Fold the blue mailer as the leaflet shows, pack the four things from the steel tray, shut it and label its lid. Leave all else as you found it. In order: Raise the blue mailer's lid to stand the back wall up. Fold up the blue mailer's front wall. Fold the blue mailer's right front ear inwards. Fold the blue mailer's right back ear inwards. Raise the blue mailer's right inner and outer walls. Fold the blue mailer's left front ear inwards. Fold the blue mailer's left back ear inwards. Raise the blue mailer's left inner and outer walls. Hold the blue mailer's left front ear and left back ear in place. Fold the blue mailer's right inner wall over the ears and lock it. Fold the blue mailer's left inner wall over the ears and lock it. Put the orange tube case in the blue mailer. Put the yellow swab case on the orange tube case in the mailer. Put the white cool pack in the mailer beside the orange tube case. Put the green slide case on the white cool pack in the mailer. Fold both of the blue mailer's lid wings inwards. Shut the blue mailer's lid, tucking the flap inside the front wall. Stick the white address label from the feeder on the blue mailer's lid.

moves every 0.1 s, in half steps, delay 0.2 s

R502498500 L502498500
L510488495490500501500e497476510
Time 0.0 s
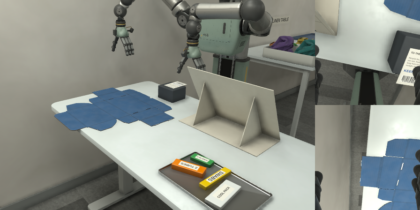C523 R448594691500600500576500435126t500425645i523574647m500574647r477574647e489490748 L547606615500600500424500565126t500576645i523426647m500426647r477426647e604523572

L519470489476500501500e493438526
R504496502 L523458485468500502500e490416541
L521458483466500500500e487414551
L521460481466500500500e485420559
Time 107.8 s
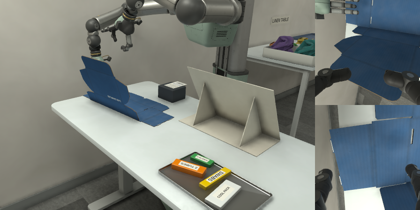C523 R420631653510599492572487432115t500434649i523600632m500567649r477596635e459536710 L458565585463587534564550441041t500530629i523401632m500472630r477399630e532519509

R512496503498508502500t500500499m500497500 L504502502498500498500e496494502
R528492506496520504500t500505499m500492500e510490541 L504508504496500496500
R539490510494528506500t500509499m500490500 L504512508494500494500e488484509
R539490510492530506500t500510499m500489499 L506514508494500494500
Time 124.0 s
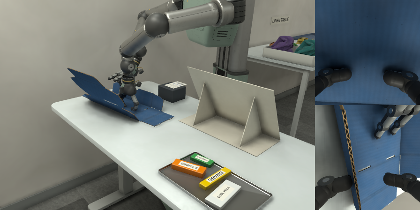C523 R455635640461582457445442440039t500472629i523601631m500528631r477600631e482551745 L466651600499600500574500432039t500529629i523398630m500472630r477399630e503538550

R475494475
R474498473t500503499e476500471
R476502473
R476504473t500502500
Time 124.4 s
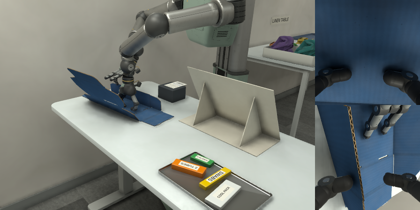C523 R450634637461582458445442440038t500472628i523601631m500528631r477600631e479551741 L466651600499600500574500432039t500529629i523398630m500472630r477399630e503538550

R477508475t500501500
R479514479 Lt500501504
R481516481t500500501 Lm500494505
R481516481 Lt500501503
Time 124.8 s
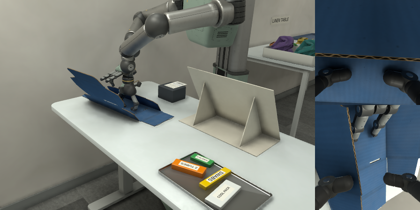C523 R446634631461582458445442440038t500472628i523601631m500528631r477600631e475552736 L466651600499600500574500432039t500529629i523398630m500472630r477399630e502538550

R485512485
hold
hold
Rt500500502 Lt500502503
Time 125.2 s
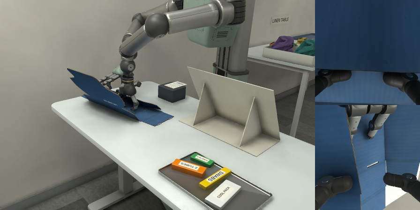C523 R443637628461582458445442440039t500471628i523601631m500528631r477600631e473554732 L466651599499600500574500432039t500529629i523398630m500472630r477399630e502538550

hold
Rt500500503
hold
Rt500499503
Lm500494505
R500502500
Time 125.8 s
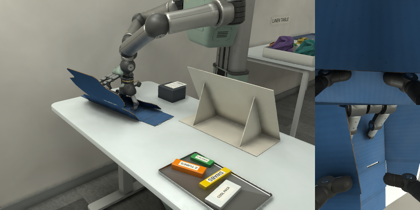C523 R442637628461582458445442440039t500471628i523601631m500528631r477600631e473554732 L466651599499600500574501432039t500529629i523398630m500472630r477399630e503538550

R509496512t500499503
R517492521
R522490527
R524490527 Lt500503503
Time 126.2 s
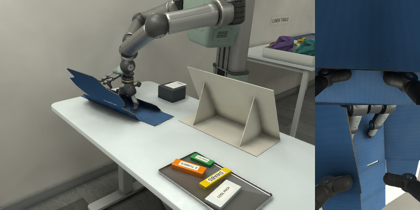C523 R444636630461582458445442440039t500471629i523601631m500528631r477600631e474554733 L466651599499600500574501432039t500529629i523398630m500472630r477399630e503538550

R524496527502500500500t500499501 Lm500493505
R521502525
R523504523t500499500
R523506523
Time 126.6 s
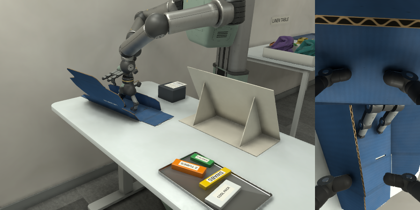C523 R449634636461582458445442440040t500470631i523601631m500528631r477600631e477552740 L466651600499600500574501432040t500529629i523398630m500472630r477399630e503538550

R523512523t500499499 Lm500493506
R519512517t500500499
hold
Rt500501499 Lm500492506
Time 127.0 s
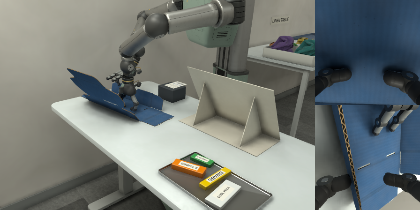C523 R453636641461582458444443440041t500470630i523601631m500528631r477600631e481551745 L466651600499600500574501432040t500529628i523398630m500472630r477399630e503538550

R500500498
hold
hold
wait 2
R500500498 Lm500491506
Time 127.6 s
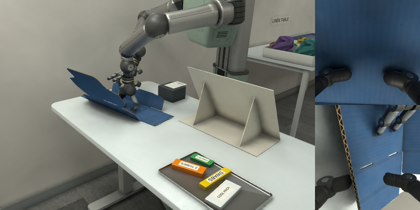C523 R454636642461582458445443440040t500470629i523601631m500528631r477600631e482551746 L466651600499600500574501432040t500530628i523398630m500472630r477399630e503538550

hold
R500500498
hold
R500500498
R498502500500498500500
R487508515500486500500 Lm500490506
R476516529500472500500e513474525
R468518538500464500500
R466518536500464500500
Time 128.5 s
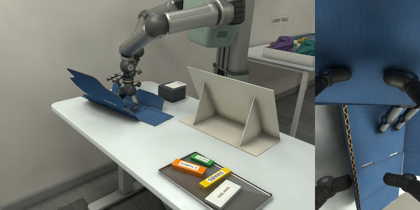C523 R452638644464582455449443436040t500470629i523601631m500528631r477600631e483550747 L466651600499600500574501432040t500529628i523398630m500472630r477399630e503538550

R466520536500464500500 Lm500490507
R468518532500464500500
R473512522500466500500
R480502505500466498500
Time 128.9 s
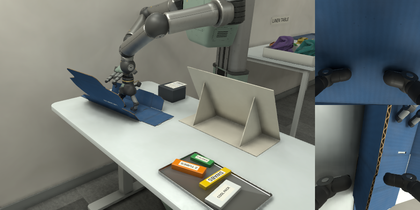C523 R445642652477582447469442424040t500470629i523601631m500528631r477600631e485546751 L466651600499600500574501432040t500529628i523398630m500472630r477399630e503538550

R485494491500466498500
R489488481500464500500
R493486474500464500500
R492486472502466500500 Lt500503503m500489507
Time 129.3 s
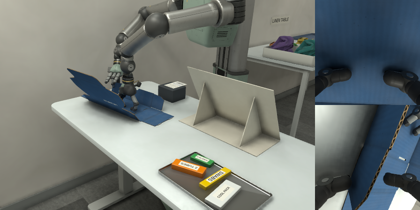C523 R441642652493582443490442419040t500470629i523601631m500528631r477601631e483545749 L466651600499600500574501432040t500529628i523398630m500472630r477399630e503538550

R495486474502466500500
R499486474500466500500
R501486474500466500500t500501499e465488456
R505488474500466500500
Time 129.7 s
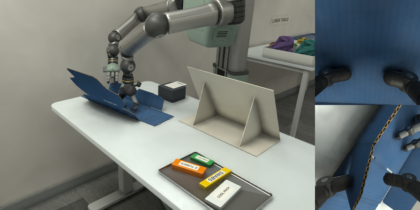C523 R440640648506582443509443419040t500470629i523601631m500528631r477601631e476545741 L466651600499600500574501432040t500529628i523398630m500472630r477399630e503538550

R505488474500464500500
R509492475502464500500
R511494477502464500500
R515494479500464500500 Lm500488507
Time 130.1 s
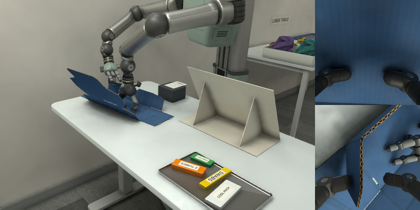C523 R441637642523582447533442426040t500470629i523601631m500528631r477601631e469542732 L466651600499600500573501432040t500529628i523398630m500472630r477399630e503537550

R517496481500466500500
R519496483502464500500
R519496483502464500500t500501500
R519498483500464500500
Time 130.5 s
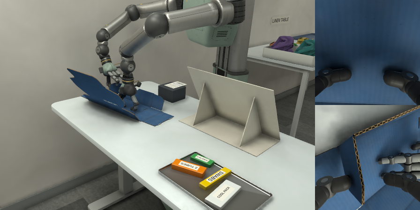C523 R444636638536582455552442437040t500470629i523601631m500528631r477601631e464541721 L466651600499600500573501432040t500529628i523398630m500472630r477399630e503537550

R521500485500466500500
R523500487502466500500r500503497
R525500489502466500500t500501500
R529500490500464500500 Lm500487507
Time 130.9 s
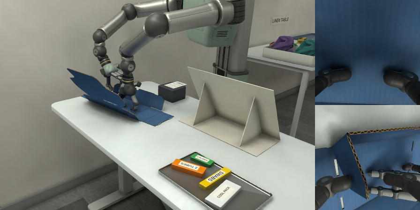C523 R448635635546582465566442451040t500470629i523601631m500528631r477601631e460538710 L466651600499600500573501432040t500529628i523398630m500472630r477399630e503537550

R534502492500464500500
R536504494502466500500
R522504497502480500500 Lt500504504
Rt500501500
